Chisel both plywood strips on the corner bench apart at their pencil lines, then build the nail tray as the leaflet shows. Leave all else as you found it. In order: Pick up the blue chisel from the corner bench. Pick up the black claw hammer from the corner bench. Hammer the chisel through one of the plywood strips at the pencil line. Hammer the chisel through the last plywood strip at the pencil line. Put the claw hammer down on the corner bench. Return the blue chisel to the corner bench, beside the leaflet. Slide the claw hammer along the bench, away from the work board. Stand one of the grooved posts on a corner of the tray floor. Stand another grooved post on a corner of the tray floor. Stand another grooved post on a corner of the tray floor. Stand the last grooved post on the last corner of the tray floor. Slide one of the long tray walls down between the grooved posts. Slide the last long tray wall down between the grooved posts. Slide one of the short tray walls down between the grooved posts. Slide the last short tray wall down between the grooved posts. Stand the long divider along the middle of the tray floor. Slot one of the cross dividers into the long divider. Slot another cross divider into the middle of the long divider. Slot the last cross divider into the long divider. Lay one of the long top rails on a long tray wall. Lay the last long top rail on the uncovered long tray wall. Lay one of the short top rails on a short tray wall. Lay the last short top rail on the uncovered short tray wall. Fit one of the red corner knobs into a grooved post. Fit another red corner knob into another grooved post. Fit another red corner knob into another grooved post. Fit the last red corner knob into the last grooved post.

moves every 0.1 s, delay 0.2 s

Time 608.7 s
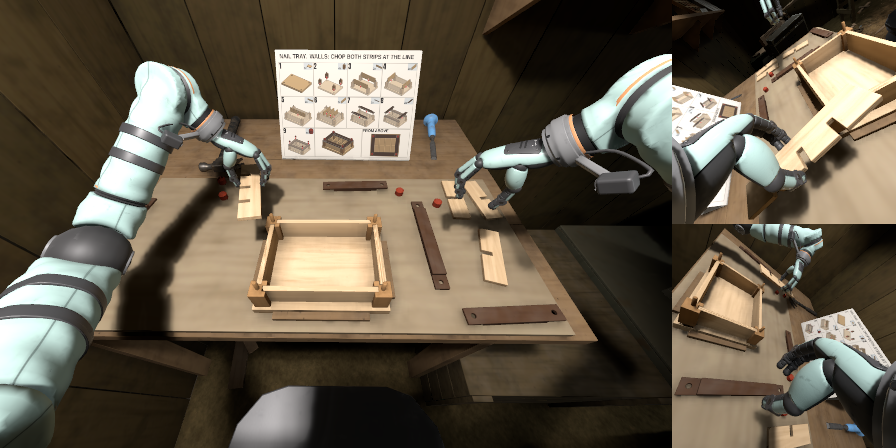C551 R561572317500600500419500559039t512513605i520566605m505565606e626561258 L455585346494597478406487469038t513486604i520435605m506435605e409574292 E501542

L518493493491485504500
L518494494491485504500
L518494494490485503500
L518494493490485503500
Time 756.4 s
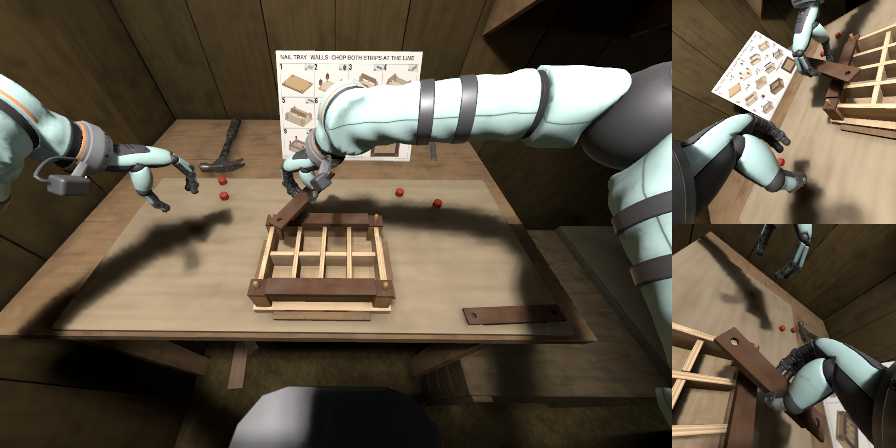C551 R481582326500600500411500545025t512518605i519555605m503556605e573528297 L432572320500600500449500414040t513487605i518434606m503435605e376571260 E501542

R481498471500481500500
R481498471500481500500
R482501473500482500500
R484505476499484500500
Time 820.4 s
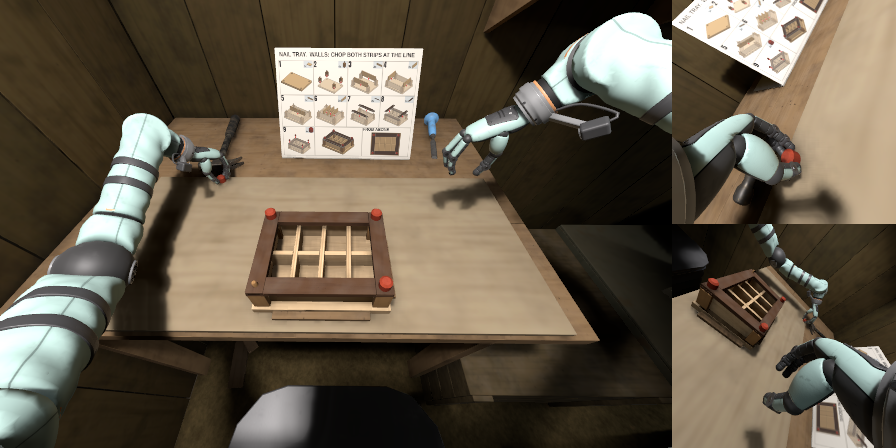C551 R562571335500600500402500519032t513517604i520561605m505561605e619535269 L418610378500600500448500414015t513473604i520447605m505445605e409581288 E501542

hold
Lm500505498
hold
hold
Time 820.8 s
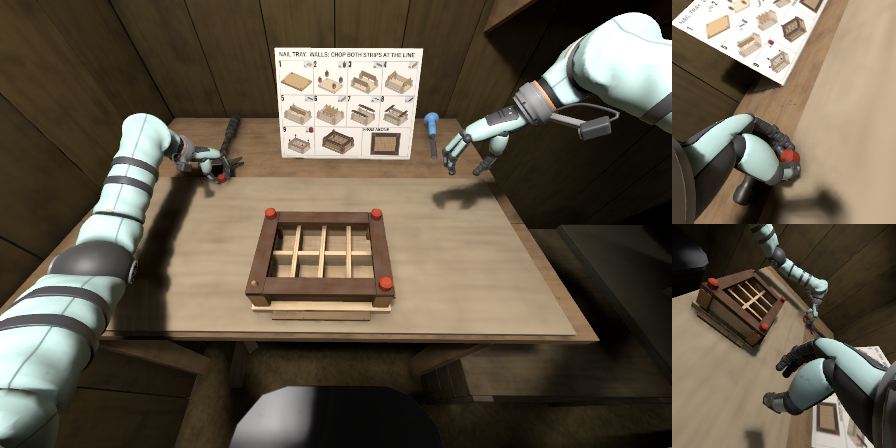C551 R562571335500600500402500519032t513517604i520561605m505561605e619535269 L418610378500600500448500414015t513473604i520447606m505445605e409581288 E501542

L500491499
L501483498
L504471496502502499500
L510461493504504499500
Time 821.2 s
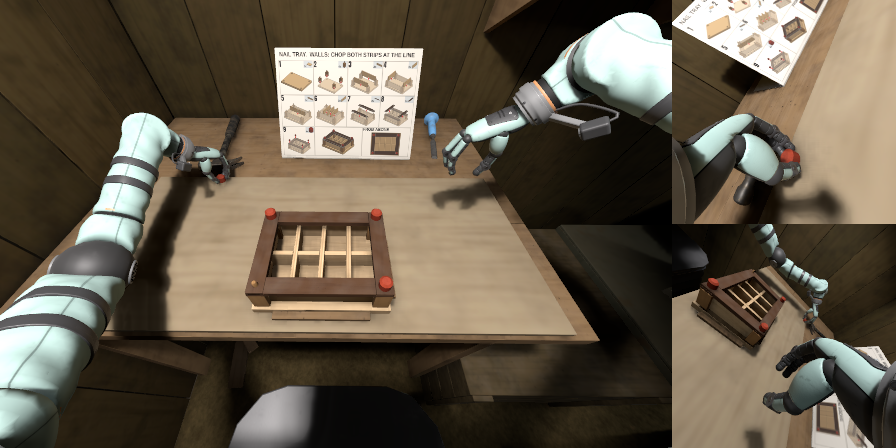C551 R562571335500600500402500519032t513517604i520561605m505561605e619535269 L418608378500600500448499414015t513474604i520448606m505445605e408580288 E501542

L517457488506507498500
L523457484508510498500
L526461480508511497500
L528466476507512497500
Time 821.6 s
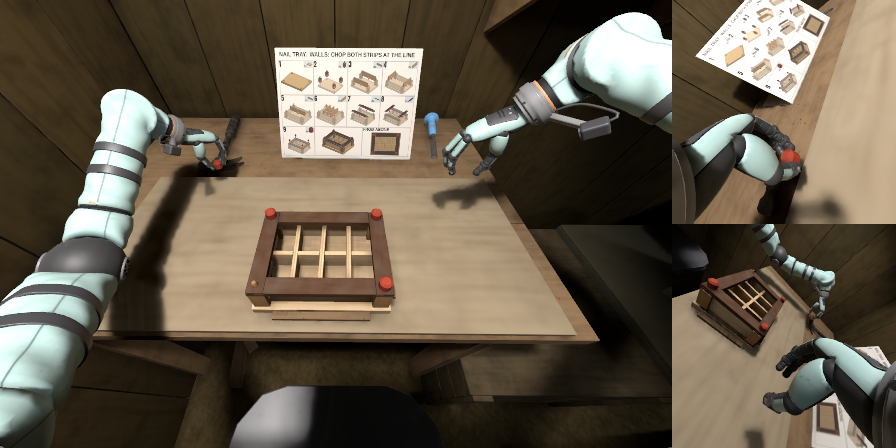C551 R562571335500600500402500519032t513517604i520561605m505561605e619535269 L423592375502600507442507419015t513474604i520448606m505445605e406579287 E501542

L530472470506514498500
L532478465504515499500e498507495
L531482463503515499500e498507495
L531485461502515499500e496504495
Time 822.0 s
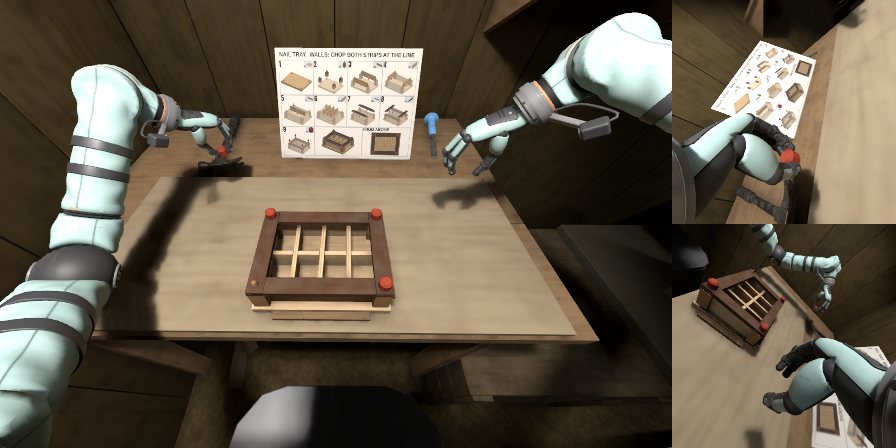C551 R562571335500600500402500519032t513517604i520561605m505561605e619535269 L438577362506598518426517435015t513474604i520448606m505445605e403582284 E501542

L529490458500515500500e494503494
L526495456499515501500e493503493
L524499454498514502500e492502493
L523500453497514502500e491501493
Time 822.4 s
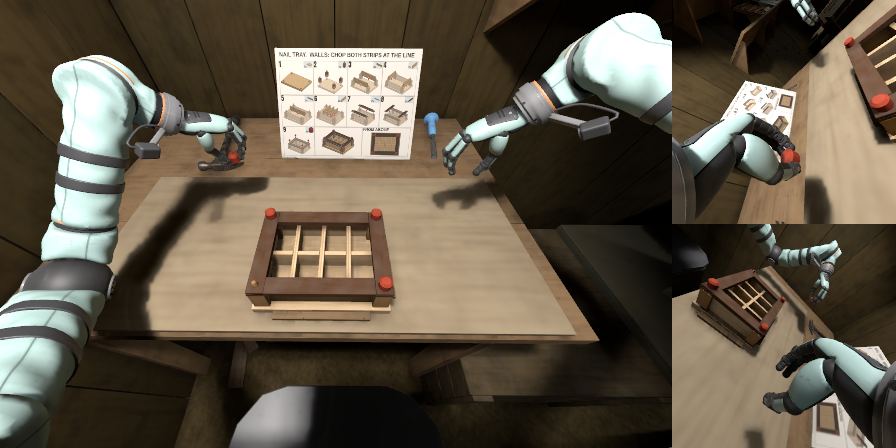C551 R562571335500600500402500519032t513517604i520561605m505561605e619535269 L449573346509598519415518450015t512474604i520448606m505445605e400584281 E501542

L521502453496515502500e492500493
L519503452496515502500e492499493
L515504451495514503500e490498493
L512505450495514503500e489497493
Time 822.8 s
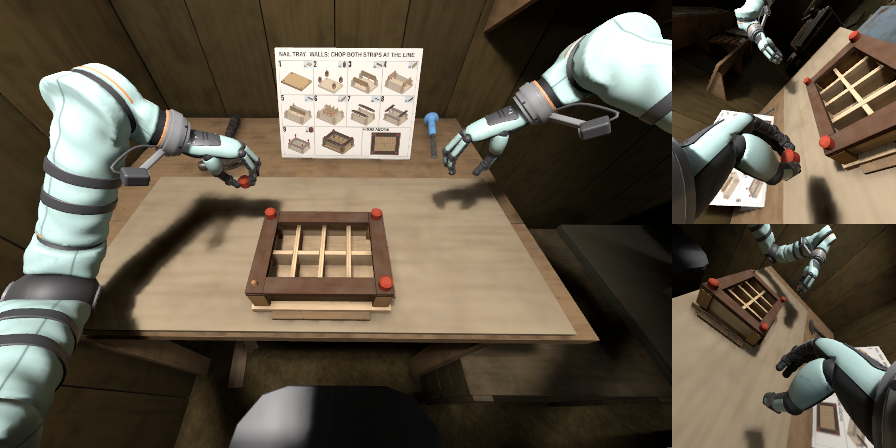C551 R562571335500600500402500519032t513517604i520561605m505561605e619535269 L459574326509599514406513469015t512474604i520448606m505445605e396584278 E501542

L510506450494513504500e489496493
L508507449494513504500e491496493
L507508452494513504500e493497494
L507509458494511503500e496499496
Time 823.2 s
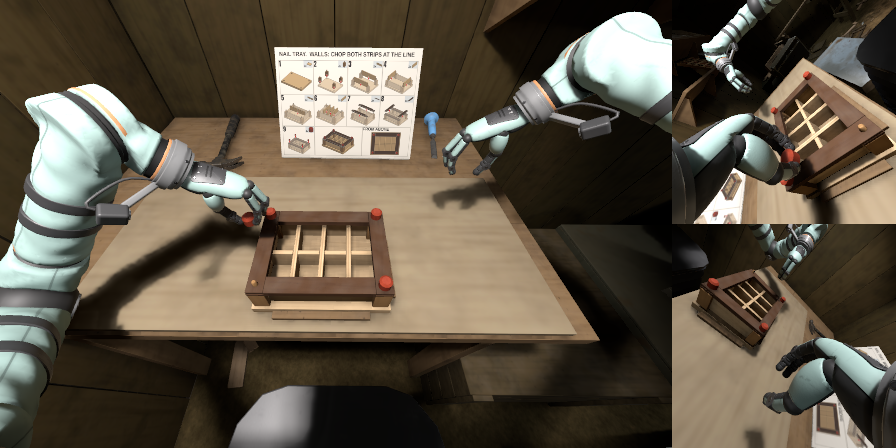C551 R562570335500600500402500519032t513517604i520561605m505561605e619535269 L464577304504600507401505487015t512474604i520448606m505445605e391582274 E501542

L505511471496507502500e499504496
L502512483497504501500e501509495
L501509492
L500506497499501500500
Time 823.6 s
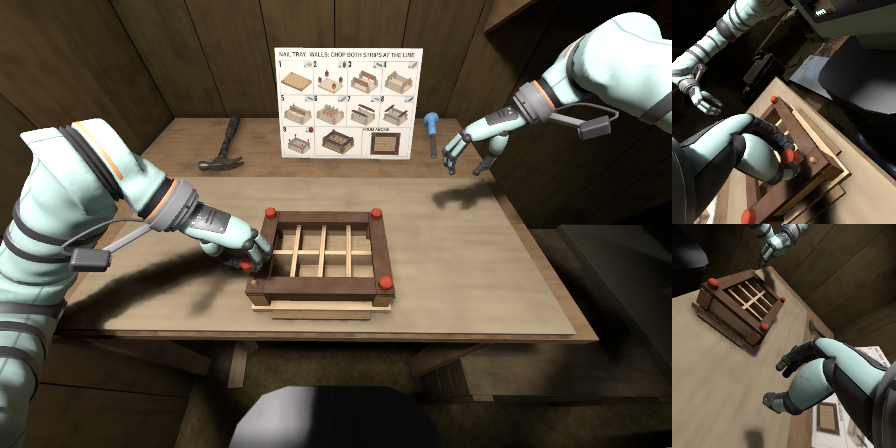C551 R562570335500600500402500519032t513517604i520561605m505561605e619535269 L466583289500600501400500501015t512474604i520448606m505445605e389584272 E501542

hold
L500500499
hold
hold
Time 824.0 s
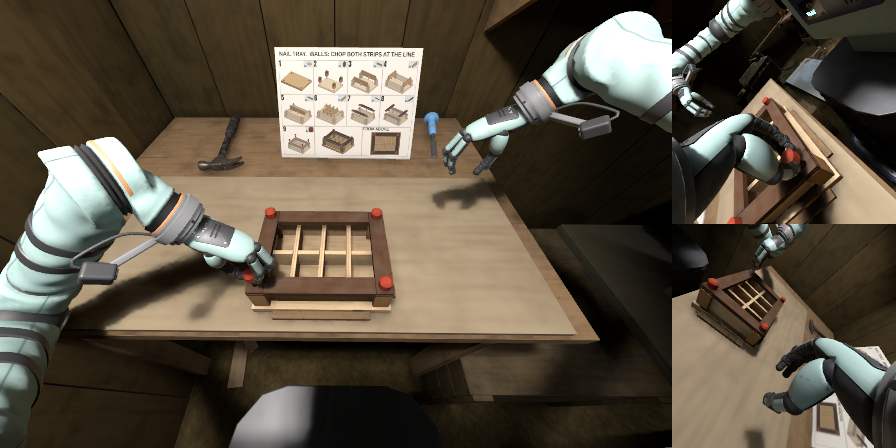C551 R562570335500600500402500519032t513517604i520561605m505561605e619535269 L466585288500600500400500502015t512474604i520448606m505445605e389585271 E501542

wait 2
L499501498
L499503498
L499503499501500500500
L499503499
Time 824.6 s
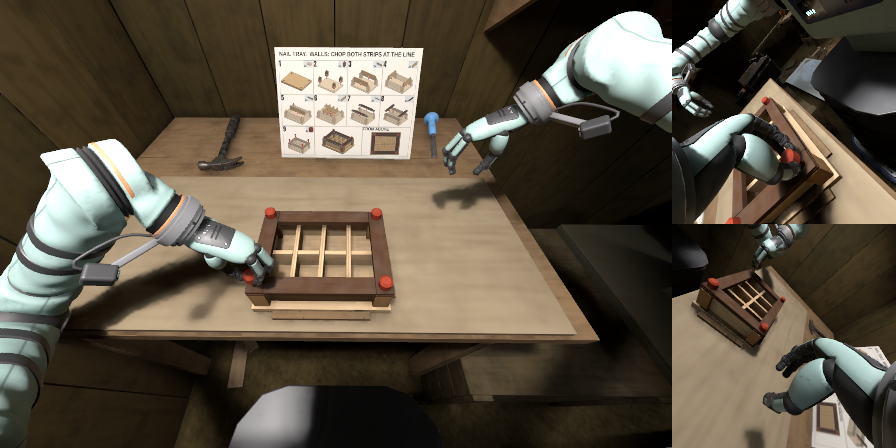C551 R562570335500600500402500519032t513517604i520561605m505561605e619535269 L466586288500600500400500502015t512474604i520448606m505445605e389586270 E501542

L500502499
L500502499
hold
L500501499
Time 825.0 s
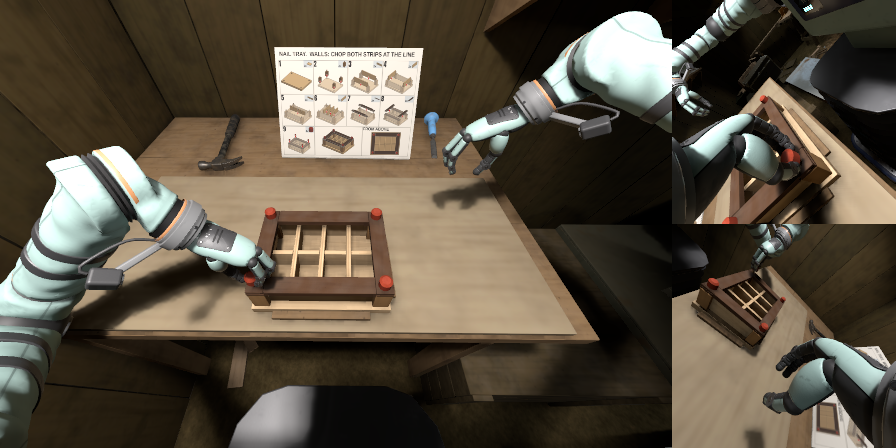C551 R562570335500600500402500519032t513517604i520561605m505561605e619535269 L466587288500600500400500502015t512474604i520448606m505445605e389587269 E501542

L500502499t502491498i500505498
hold
hold
hold
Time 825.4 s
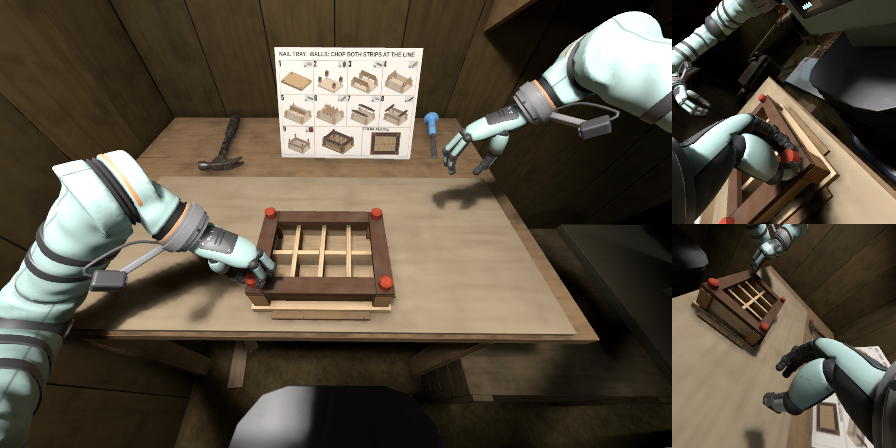C551 R562570335500600500402500519032t513517604i520561605m505561605e619535269 L466588288500600500400500502014t513474604i520448605m505446605e390588269 E501542

hold
L499502498500501500500t501487496i499506498m499506498
L499504498t501484494i498508497m499508497
L499504499t501483494
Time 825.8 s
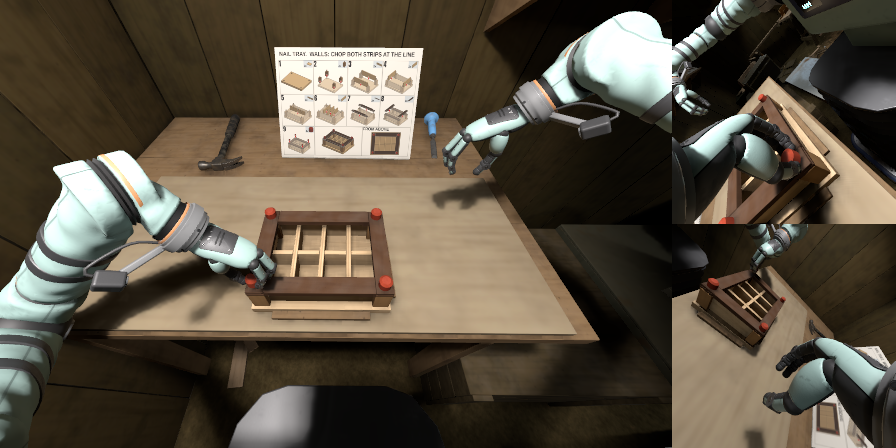C551 R562570335500600500402500519032t513517604i520561605m505561605e619535269 L466589288500600500400500502014t513473604i521448605m505446605e390589268 E501542

L499503499
L500502499
L500502499
hold
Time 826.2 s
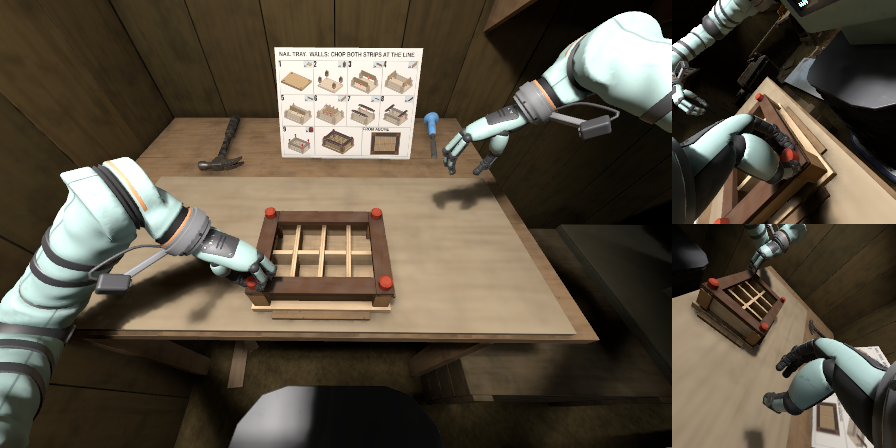C551 R562570335500600500402500519032t513517604i520561605m505561605e619535269 L466590288500600500400500503013t513472604i520449605m504446604e390590268 E501542

hold
hold
L500499499
hold
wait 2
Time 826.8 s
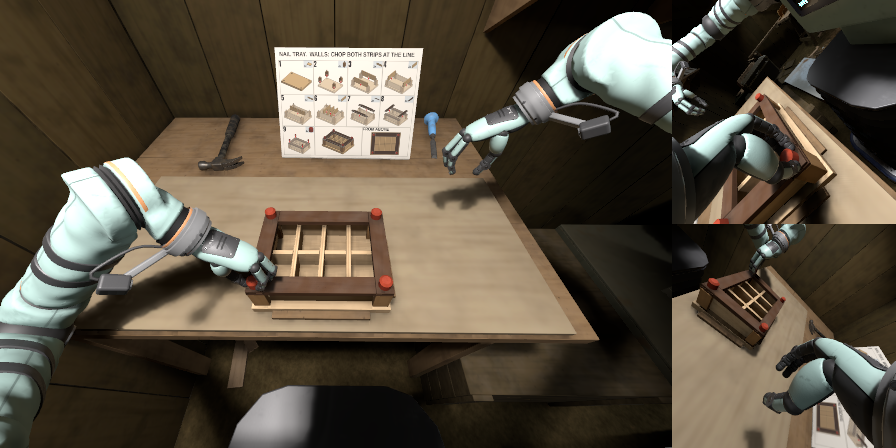C551 R562570335500600500402500519032t513517604i520561605m505561605e619535269 L466590288500600500400500503013t513473604i520449605m504446604e390590268 E501542

L500499499
hold
Lt500484495
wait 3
L500499499
hold
Lt500487496i499506498m500506498
L499500499t500495498i500502499m500502499
L499502499t500501500i500499500m500499500
Lt500501500i500499500
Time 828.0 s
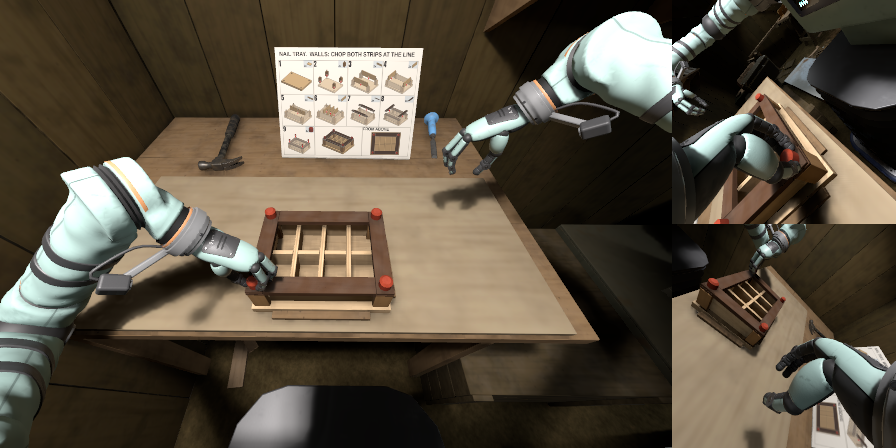C551 R562570335500600500402500519032t513517604i520561605m505561605e619535269 L466590288500600500400500503013t513473604i520449605m504446604e390590267 E501542

Lt500502500i500498500m500498500
L499501500t500502500i500497500m500498500
Lt500506500i500493501m500494501
Lt500508500i500489501m500491501
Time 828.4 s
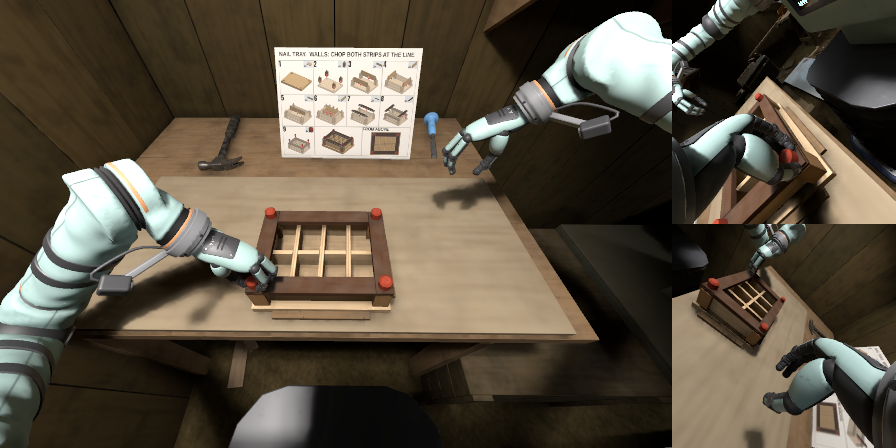C551 R562570335500600500402500519032t513517604i520561605m505561605e619535269 L466591288500600500400500503017t513475604i520447604m504444604e390590267 E501542

Li500488501m501489501
Li500488501m501490501
Li500490501
Li500491501m501493501
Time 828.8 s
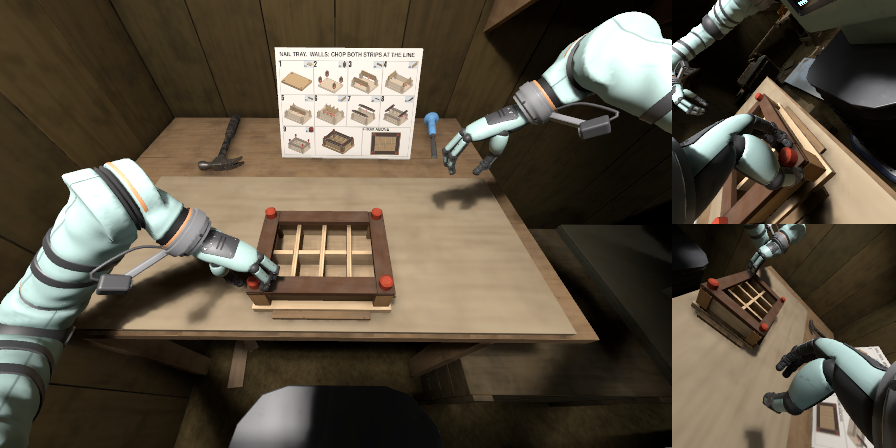C551 R562570335500600500402500519032t513517604i520561605m505561605e619535269 L465591288500600500400500502031t513483604i520440604m505438604e390590267 E501542

Li500491501m501493502
hold
L502500499m501494502
L502497499i500491501
L502492499
L499483499i501499501m500500501
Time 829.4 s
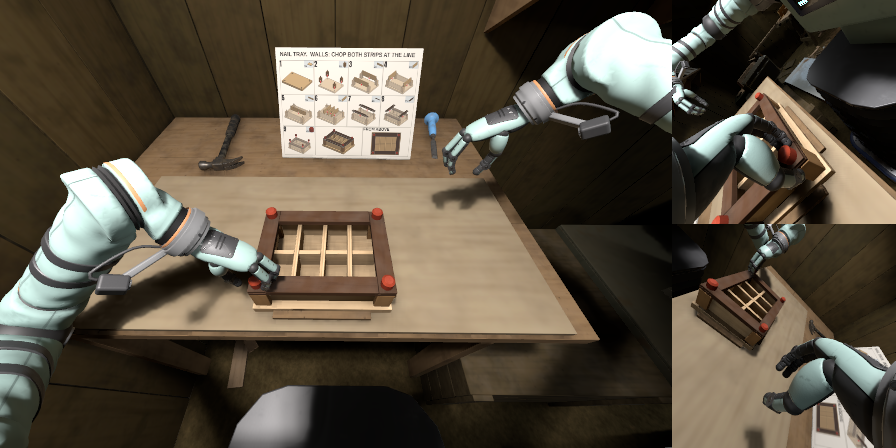C551 R562570335500600500402500519032t513517604i520561605m505561605e619535269 L465590288500600500400500502034t513483604i519438605m505435605e390590267 E501542

L493474499i500506500m500506500
L485468499i500507500m500507499e488474504
L478464499i500506499e485472499
L475465499e484472495
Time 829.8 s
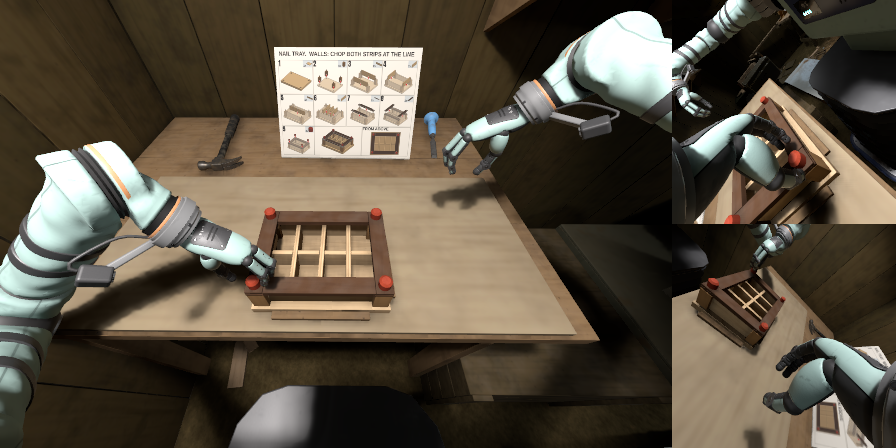C551 R562570335500600500402500519032t513517604i520561605m505561605e619535269 L462580288500600500400500502036t513484604i520436606m506436606e385580270 E501542

L475468499e484474492
L481476499
L488485500
L494492500
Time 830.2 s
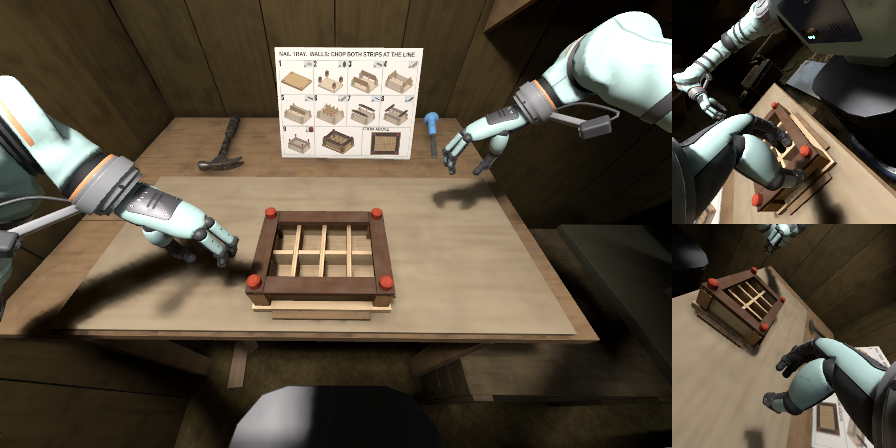C551 R562570335500600500402500519032t513517604i520561605m505561605e619535269 L453568288500600501400500502033t513484604i520439605m506438605e379569267 E501542

hold
hold
hold
hold
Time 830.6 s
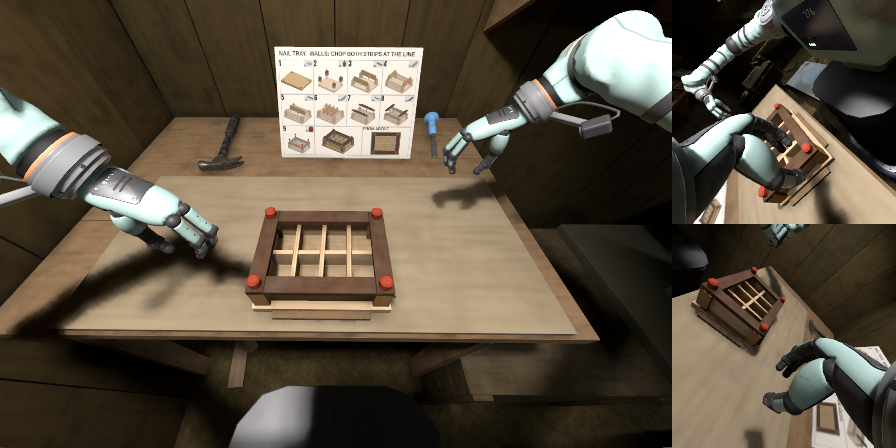C551 R562570335500600500402500519032t513517604i520561605m505561605e619535269 L451565288500600500400500503033t513484604i520439605m506438605e378567266 E501542

hold
hold
hold
hold
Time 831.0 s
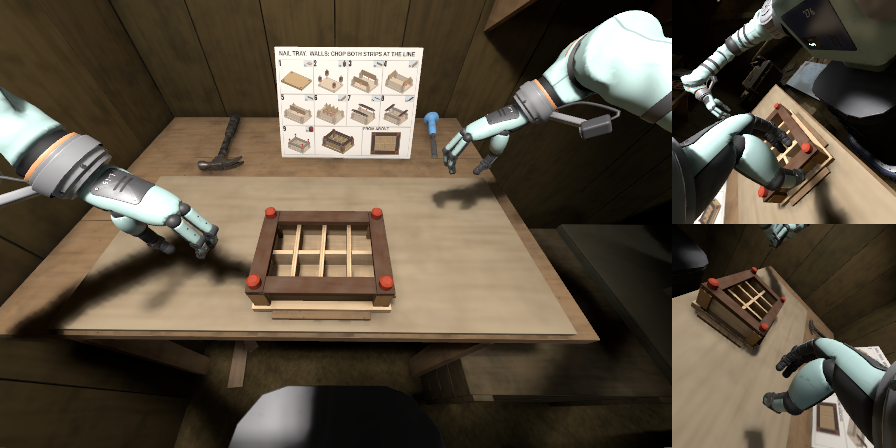C551 R562570335500600500402500519032t513517604i520561605m505561605e619535269 L451565288500600500400500503033t513484604i520439605m506438605e378567266 E501542

hold
hold
hold
hold
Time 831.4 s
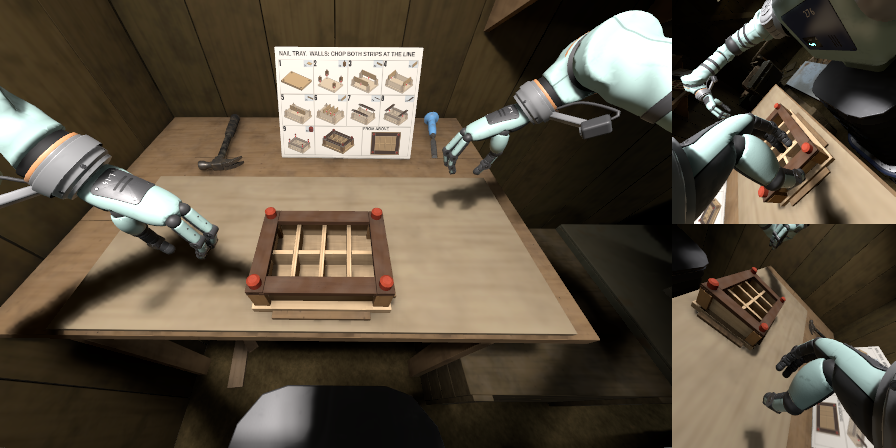C551 R562570335500600500402500519032t513517604i520561605m505561605e619535269 L451565288500600500400500503033t513484604i520439605m506438605e378567266 E501542

done
